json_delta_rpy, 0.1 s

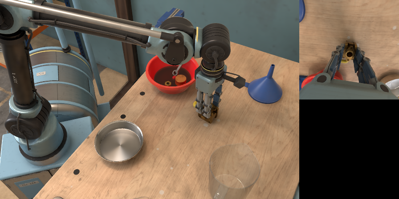R 477 616 938, 0 1 -100, 59 -81 0, 36. Camera 1053 351 1701, -65 9 -76, 22 97 -7

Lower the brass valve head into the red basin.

{"arm": {"position": {"x": 0.9, "y": -0.4, "z": 14.0}, "rotation": {"roll": 0.0, "pitch": 0.0, "yaw": -0.5}, "grip": 0.00}}
